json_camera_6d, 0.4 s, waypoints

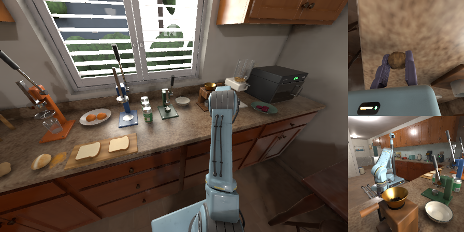R 318 30 857, -2 80 60, -80 -37 47, 29. Camera 569, 0 -80 -59
{"arm": {"position": [0.318, 0.030, 0.857], "rotation": [-0.603, 0.470, -0.645, -0.798, -0.374, 0.473], "gripper": 0.029}}

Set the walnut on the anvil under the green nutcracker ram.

{"arm": {"position": [0.269, -0.023, 0.833], "rotation": [-0.715, 0.272, -0.644, -0.622, -0.668, 0.409], "gripper": 0.000}}
